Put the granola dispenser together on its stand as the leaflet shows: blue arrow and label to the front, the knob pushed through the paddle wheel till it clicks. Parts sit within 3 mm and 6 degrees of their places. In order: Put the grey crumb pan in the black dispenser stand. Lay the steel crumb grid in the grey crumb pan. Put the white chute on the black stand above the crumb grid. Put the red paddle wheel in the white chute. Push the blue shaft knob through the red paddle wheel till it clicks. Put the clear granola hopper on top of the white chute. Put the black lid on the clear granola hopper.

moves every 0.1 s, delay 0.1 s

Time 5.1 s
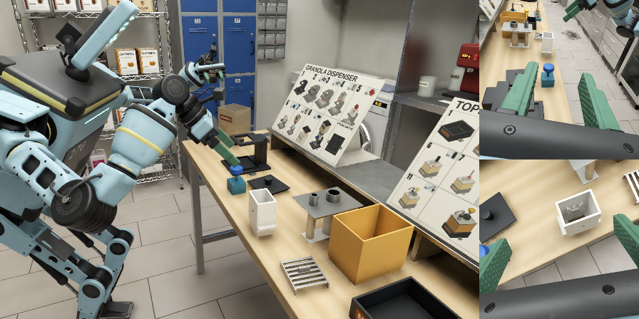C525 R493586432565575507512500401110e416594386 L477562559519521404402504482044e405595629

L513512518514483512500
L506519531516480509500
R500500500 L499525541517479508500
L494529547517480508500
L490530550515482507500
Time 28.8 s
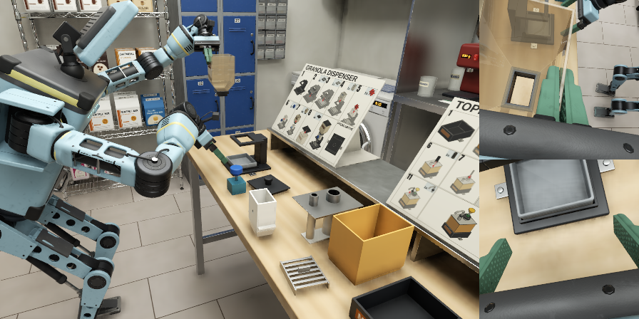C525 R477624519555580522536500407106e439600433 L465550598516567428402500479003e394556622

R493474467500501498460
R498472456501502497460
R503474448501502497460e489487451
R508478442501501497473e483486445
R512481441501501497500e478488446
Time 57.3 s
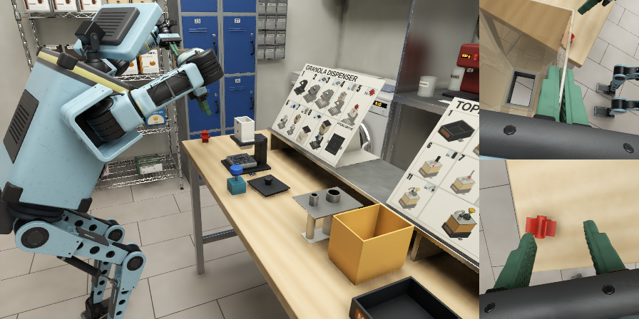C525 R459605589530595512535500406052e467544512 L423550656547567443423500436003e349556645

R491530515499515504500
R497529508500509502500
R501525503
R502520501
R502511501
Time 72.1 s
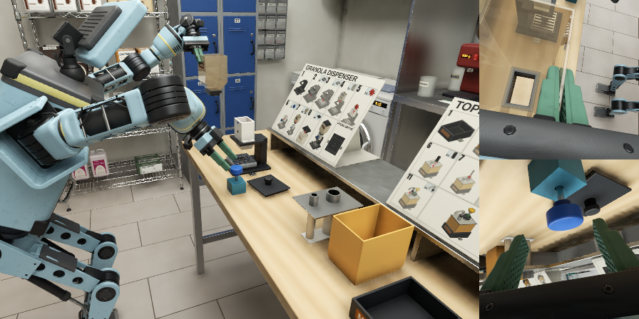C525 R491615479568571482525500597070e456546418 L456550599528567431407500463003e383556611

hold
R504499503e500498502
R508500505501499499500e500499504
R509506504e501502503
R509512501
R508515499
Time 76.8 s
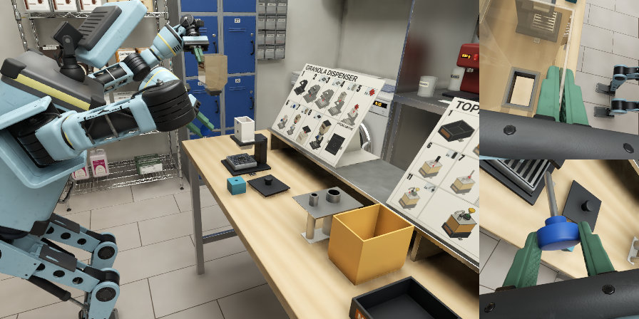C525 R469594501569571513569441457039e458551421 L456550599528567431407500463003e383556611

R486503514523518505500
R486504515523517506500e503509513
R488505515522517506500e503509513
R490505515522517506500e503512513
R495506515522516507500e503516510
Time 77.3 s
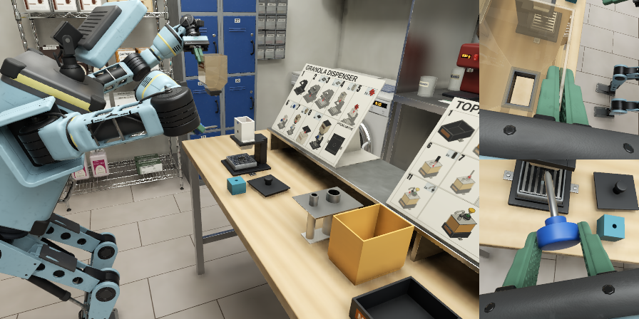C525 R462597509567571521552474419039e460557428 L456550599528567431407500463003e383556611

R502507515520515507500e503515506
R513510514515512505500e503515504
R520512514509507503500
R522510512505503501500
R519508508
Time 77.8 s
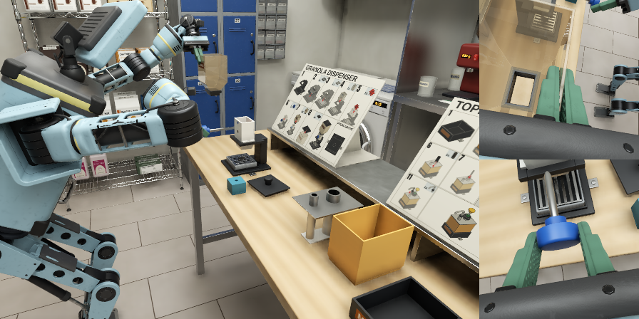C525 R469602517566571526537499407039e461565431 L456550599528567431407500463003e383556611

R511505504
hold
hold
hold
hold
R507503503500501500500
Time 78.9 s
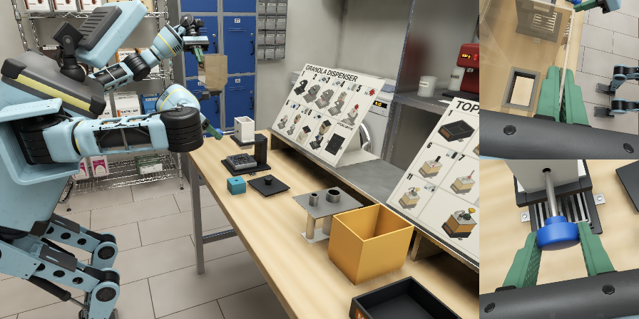C525 R479605521567570525535500406039e461568432 L456550599528567431407500463003e383556611

R507499502
hold
R500499500
hold
hold
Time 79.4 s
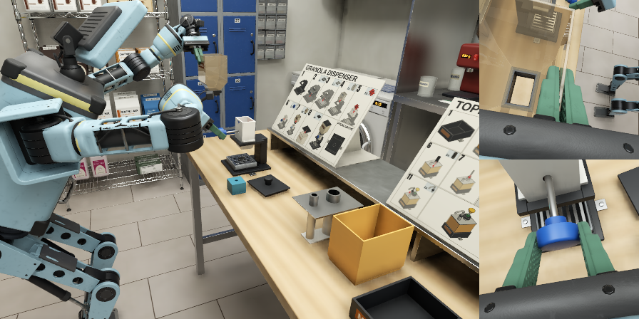C525 R481605521567570525535500406039e461568432 L456550599528567431407500463003e383556611

hold
R507500503
R515500506e500499502
R519500507e500499503
R518500507e500500503
R515500506e500501503
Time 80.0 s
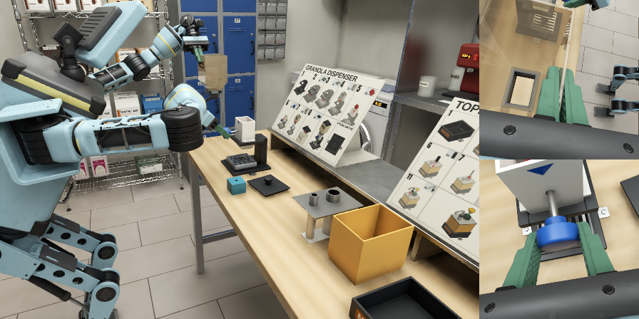C525 R487605524567570525535500406039e461568433 L456550599528567431407500463003e383556611

R513499505e500500503
R509500504e500500502
R507499503e500500501
Re500500500
hold
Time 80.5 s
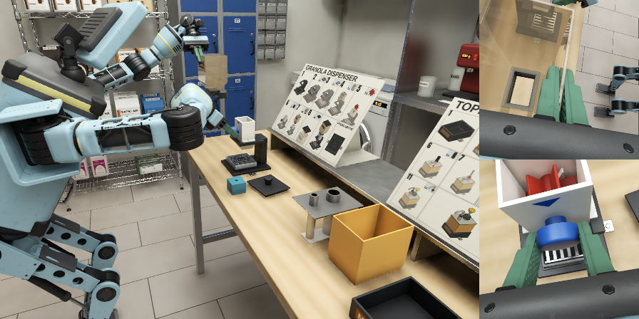C525 R493605526567570525536500407039e461568435 L456549599528567431407500463003e383556611

R501500500
hold
hold
R502500500
R503500501
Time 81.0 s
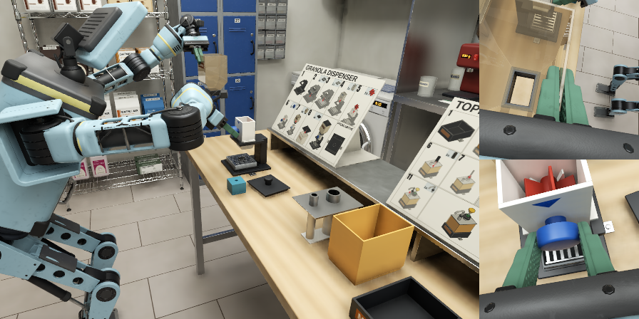C525 R493605526567570525536500407039e461568435 L456549599528567431407500463003e383556611

hold
hold
hold
R500501500
R498501499
R496501498
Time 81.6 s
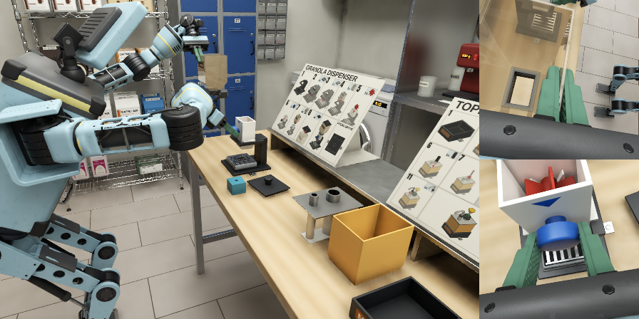C525 R493605526567570525535500406039e461568435 L456550599528567431407500463003e383556611

R495501497
R497500498
hold
hold
R500499500
R501499501500500501518
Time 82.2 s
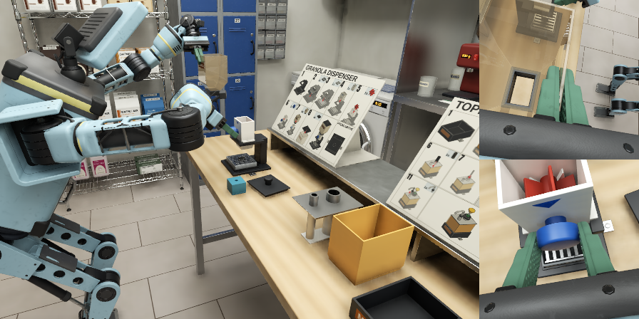C525 R492606526567569526536500407039e461568434 L456550599528567431407500463003e383556611

R502499501500500500500
hold
hold
hold
hold
R492494496 L505498491
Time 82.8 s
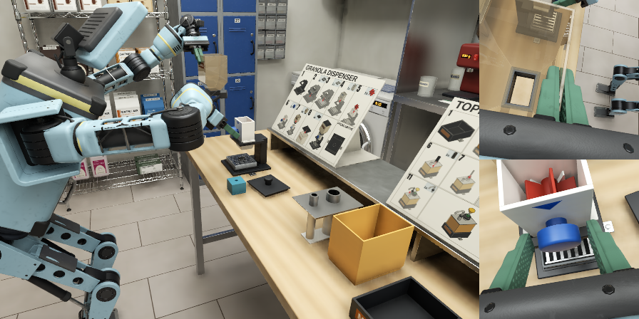C525 R493605526567570525536500407057e461568435 L456550599528567431407500463003e383556611

R484489493 L510497479
R479485491 L517495466
R477484490 L522493458
R479484487500495500500e499487484 L525492452
R483487482500490500500e498491473 L526491449
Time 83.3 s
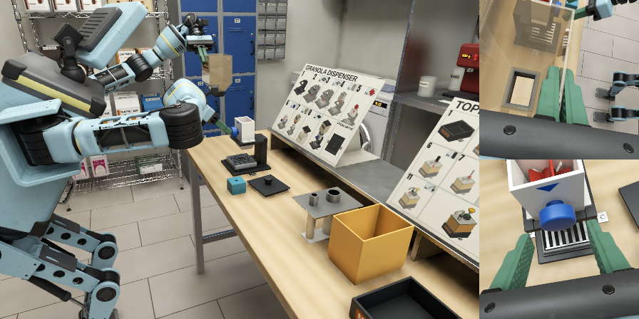C525 R483599522567569526537500407057e461564430 L464548584527567431407500463003e389556605

R493493477500487500500 L527492447
R504501473500484500500 L527496446
R517510467500480501500 L526503449
R525514463500477500500 L523508451
R529516463500476500500e479513438 L518513459
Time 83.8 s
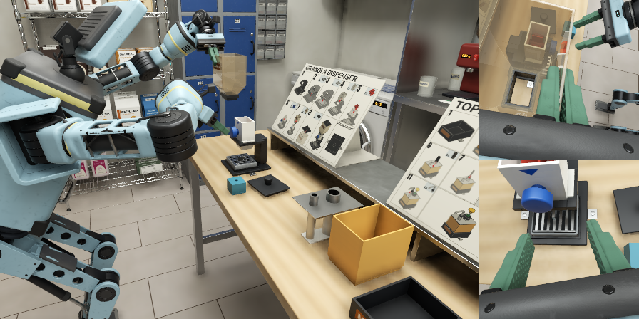C525 R485599507556570545562500422057e456568402 L478546556528568432407500463003e400553591

R529517466500476500500e479506452 L514515467
R527517469500478500500e482505465 L510512477
R525516471500480500500 L506509484
R525514471501480499500 L504506489
R524513471501480499500 L503504493
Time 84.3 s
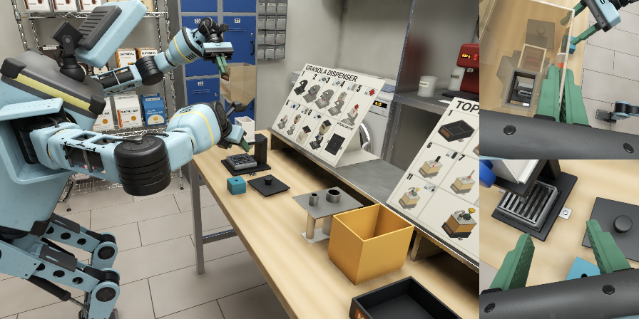C525 R499608490533570563588501453057e447573384 L484553541528567432407500463003e403557586

R523514471500481499500e496516494
R519512475500483499500e500520501
R513509480500486500500e501516503
R508505488500491500500
R503503495
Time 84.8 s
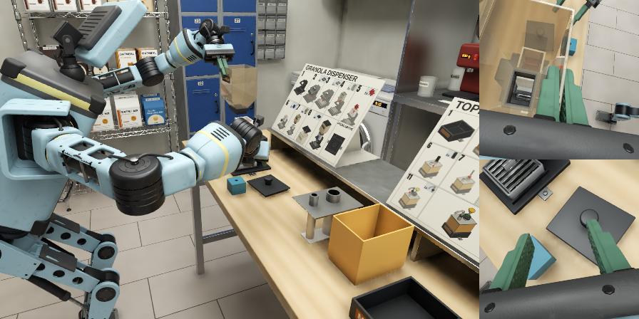C525 R509614477512569571598501482057e447580384 L485554540528567432407500463003e404557586

hold
hold
hold
L500500500
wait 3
L503499491
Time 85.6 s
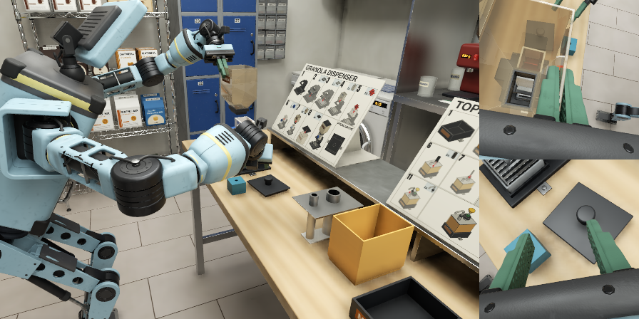C525 R509614476512569571599501483057e447580384 L485554540528568432407500463003e404557586

L507499481500501500500
L510500472
L511500470501501500500
L509500475
L506500483
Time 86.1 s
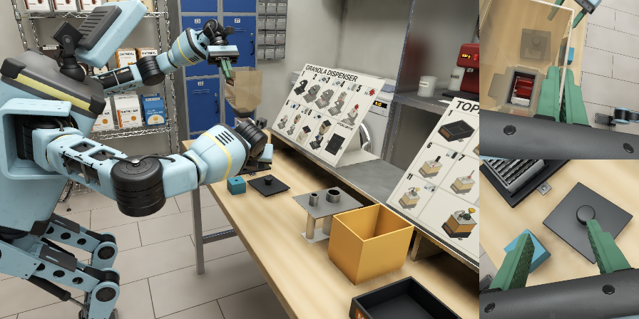C525 R509614476512569571599501483057e447580384 L489554527526568432407500464003e408554575

L503504492
L501508497
L500511500
L500510500
L500507500
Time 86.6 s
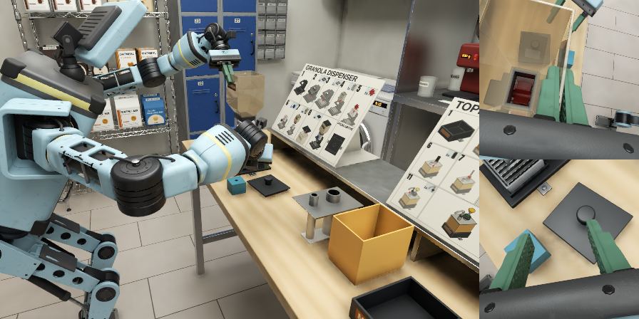C525 R509614476512569571599501483057e447580384 L490558525527568432407500464003e408557575

hold
hold
L500500500500500500523
hold
hold
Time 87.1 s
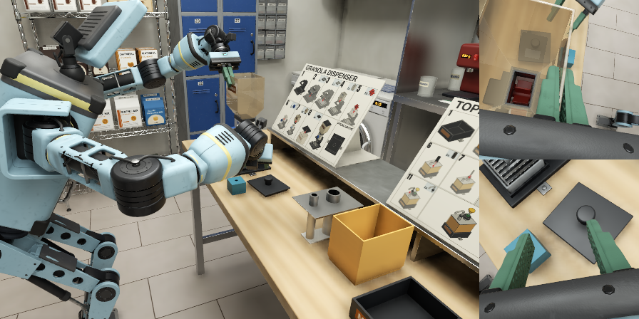C525 R509614476512569571599501483057e447580384 L490559525526568432407500464017e408558576

hold
hold
hold
R511501503 L498490504
R521502507499500499500 L497481508
R524505510 L496474510
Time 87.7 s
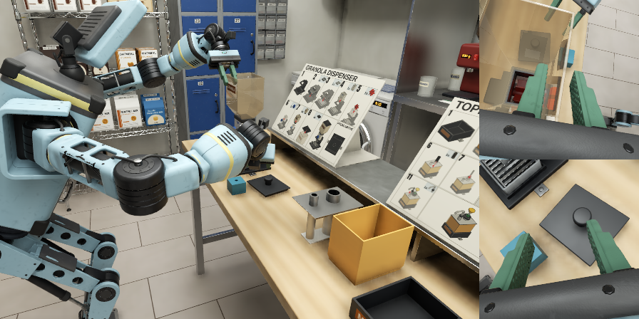C525 R514615477512570571599500483057e449581388 L489555526527568432407501464026e408555575

R522508510 L496473511
R514514510 L494472513
R506519510 L492474516
R502522510 L489481524
R502519509 L485489532
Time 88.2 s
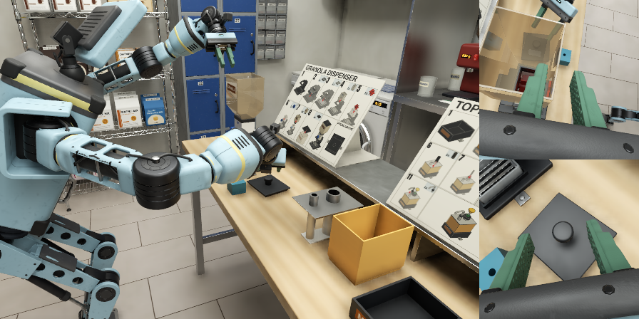C525 R520622483512570571599500483057e453584396 L486541535527568432407501464026e405545574

R501512505 L480498543
L475506549
L474509549
L477509544
L483506533
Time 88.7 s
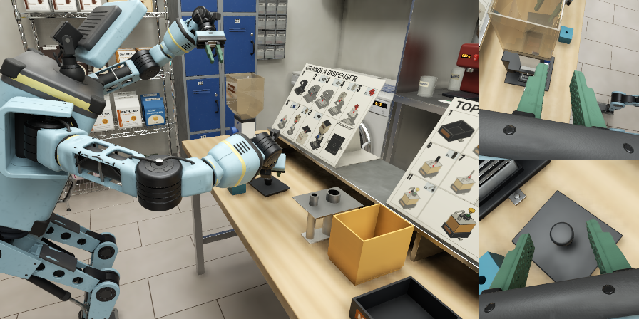C525 R520625484512570571599500483057e453586397 L474544559527568432407501464026e397552595

L489504522
L494502510
L498501503
L500500500501500500500
hold
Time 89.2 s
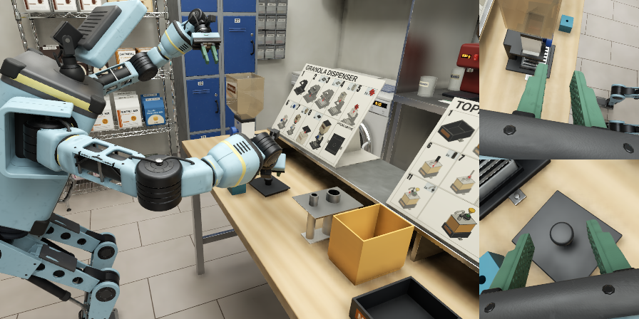C525 R520625484512570571599500483057e453586397 L471545565526568432407500464026e394554599

hold
hold
R501510505
R502520510500501500500
R502525512
R502520510
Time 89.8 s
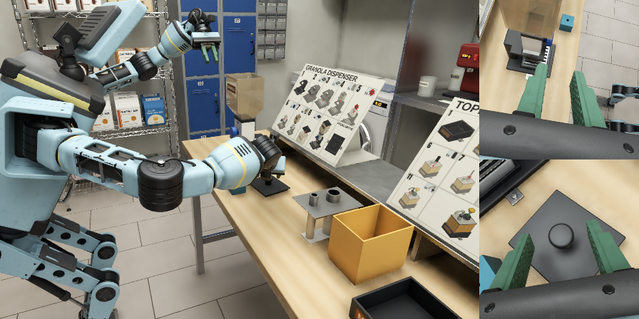C525 R521631487513570570598500483057e454589400 L471545565527569432407501464026e394554599

R501512506
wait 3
R500500500
hold
hold
R500500500500500500460
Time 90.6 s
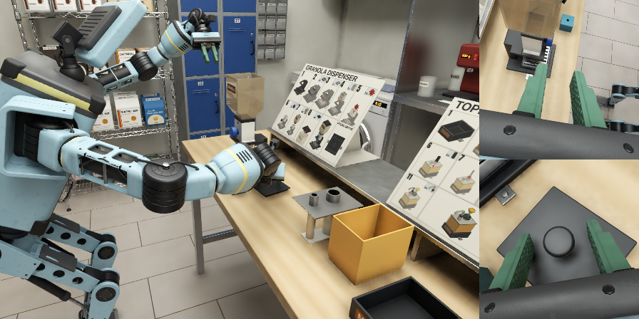C525 R521635489513570571598500482057e454590401 L471545565527569432407501464026e394554599

R500500500500500500460
R500500500500500500460
R500500500501500500464
hold
R500500500500500500500
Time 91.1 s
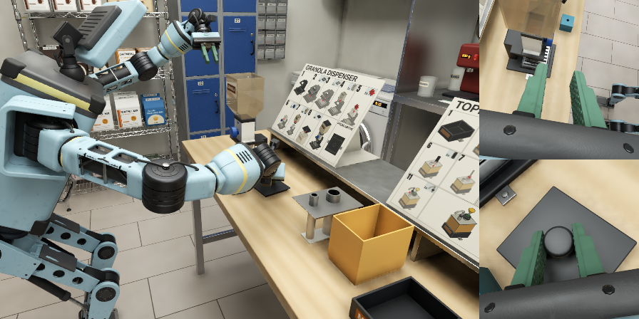C525 R521635489513569571598500482028e454591401 L471545565527569432407501464026e394554599

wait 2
R500489500
R500476500
R499464500
R498457500500501500500e501477494
R497447500500502500500
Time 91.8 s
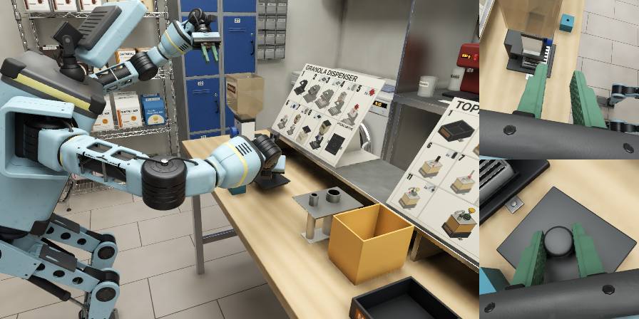C525 R521624489513569571598500482028e455584400 L471545565527569432407501464026e394554599

R496440500500502500500
R496438501500502500500
R496436501500502500500
R493437502500502500500
R491436502500502500500
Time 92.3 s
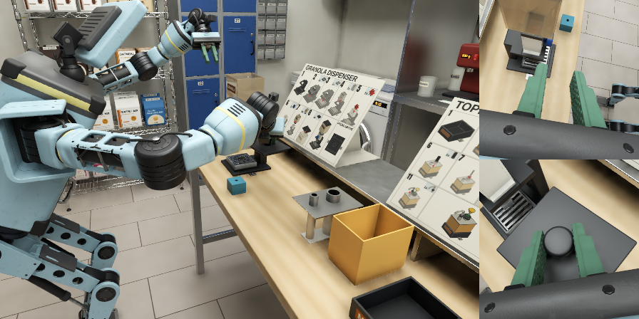C525 R519592489516570570598499478028e455570399 L471545565527569432407501464026e394554599

R488438502500502500500
R487438502500502500500e497469505
R485439503500502500500
R482439505500502500500
R479442507500503500500
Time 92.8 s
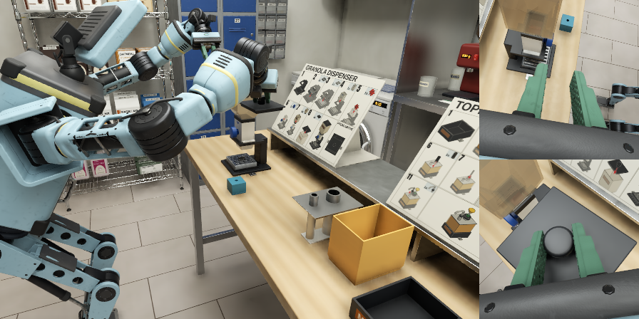C525 R512559491519570569597499474028e454554403 L471545565527569432407501464026e394554599

R477443508
R475450509500502499500
R473458512500502499500
R475474517500502500500
R478488521e496487508
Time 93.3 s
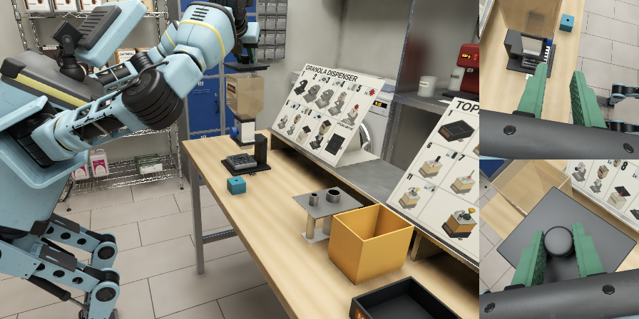C525 R499532496523569568595498470028e452541409 L471545565527569432407501464026e394554599

R486504524500501500500
R493516525
R501522527501501500500
R506523529
R507518526
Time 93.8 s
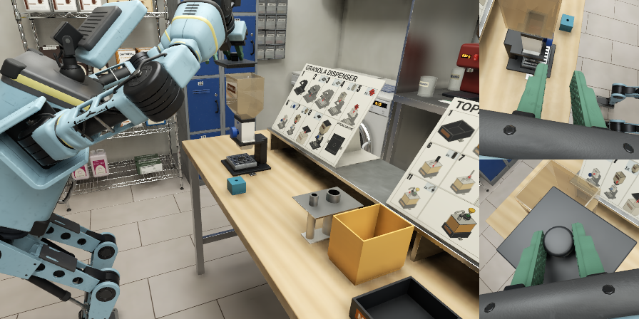C525 R495538509524569568595499468028e453542415 L471545565527569432407501464026e394554599

R506511521
R504505511
hold
hold
hold
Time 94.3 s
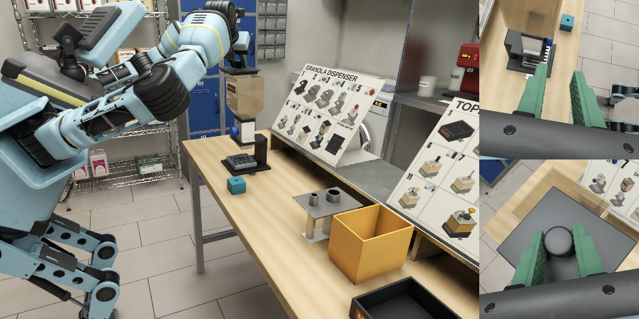C525 R497542517524569568595499468028e454543419 L471545565527569432407501464026e394554599

hold
R503502509
R506504518
R508506526499500500500
R510506529
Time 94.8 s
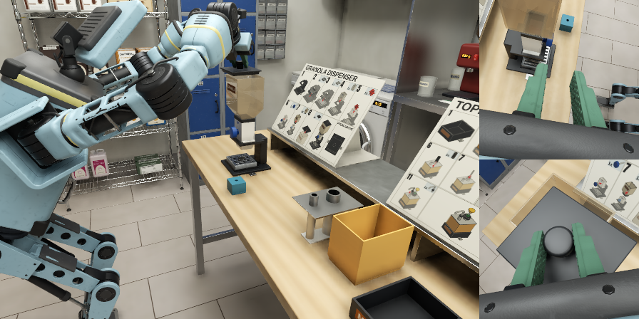C525 R499544523524570568595499468028e455542426 L471545565527569432407501464026e394554599

R508505525
R506504518
R503505510
R502508504
R501510501
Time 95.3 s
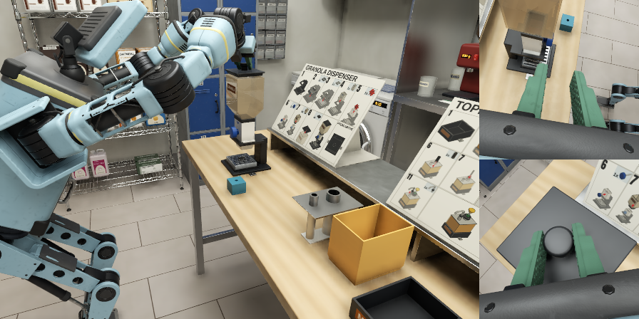C525 R502547532524570567595498468028e455543434 L471545565527569432407501464026e394554599

R500510500
R499506500
hold
hold
hold
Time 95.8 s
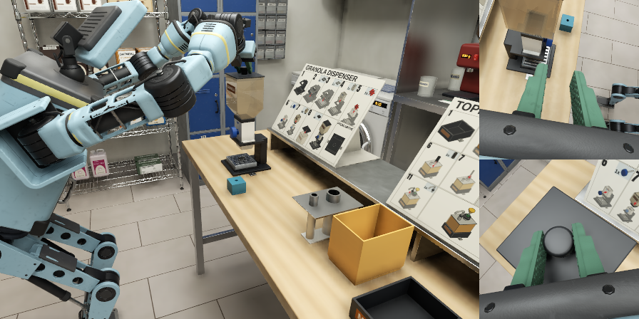C525 R502549532524569568595499468028e456545433 L471545565527569432407501464026e394554599

hold
R501501500499500500518
hold
R500500500500500500500
hold
hold
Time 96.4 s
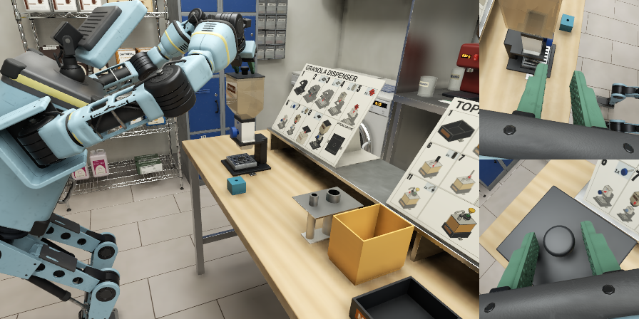C525 R502550532524570568595499468046e456545433 L471545565527569432407501464026e394554599

hold
R498492496
R497484491
R496478488
R495478486
R494479482
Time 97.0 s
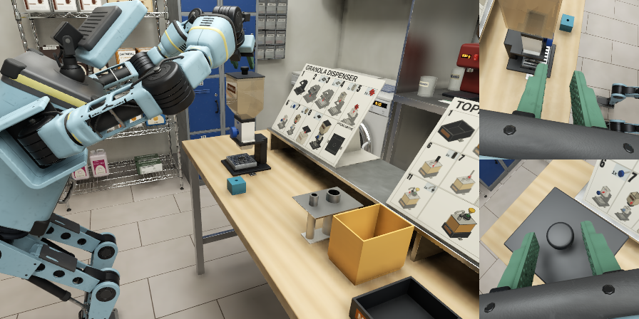C525 R501543528524570568595499468046e455541431 L471545565527569432407501464026e394554599

R493482478
R490484472
R489486469
R491489473e495495476
R493493481
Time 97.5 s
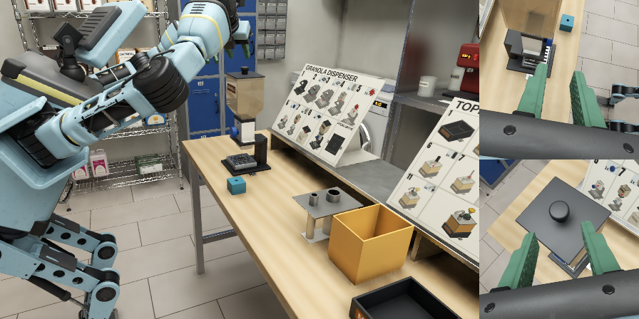C525 R496534514524569568595499467046e453538419 L471545565527569432407501464026e394554599

R496497490
hold
hold
hold
hold
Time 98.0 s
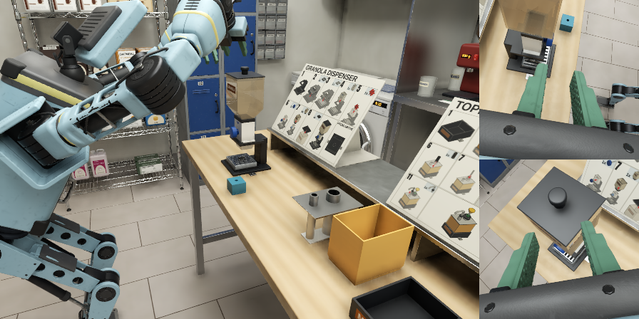C525 R495532511524570568595499468046e452538417 L471545565527569432407501464026e394554599

hold
hold
hold
hold
hold
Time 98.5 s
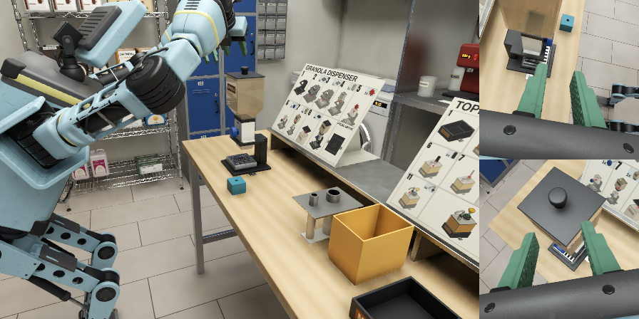C525 R495532511524570568595499468046e452538417 L471545565527569432407501464026e394554599

hold
hold
hold
hold
hold
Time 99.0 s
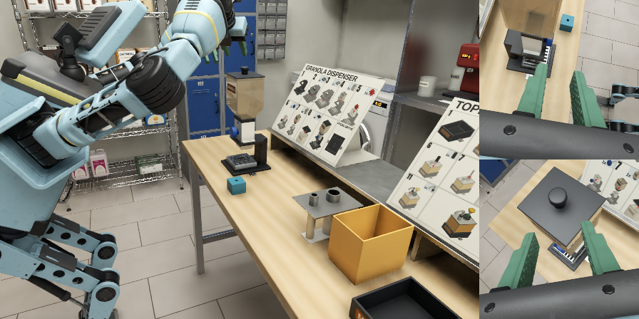C525 R495532511524570568595499468046e452538417 L471545565527569432407501464026e394554599

done
